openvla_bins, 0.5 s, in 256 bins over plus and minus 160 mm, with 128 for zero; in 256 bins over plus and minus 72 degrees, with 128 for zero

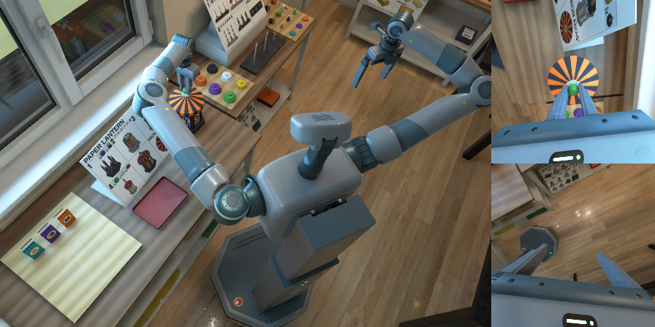R 487 -331 1411, -9 49 86, 90 -32 28, 128. L -267 -329 1601, -9 49 87, -85 -49 19, 26. Base. Camera 1490, 9 -49 -87

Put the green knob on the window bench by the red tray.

128 128 128 128 128 128 255 128 128 128 127 133 137 75 128 128 128
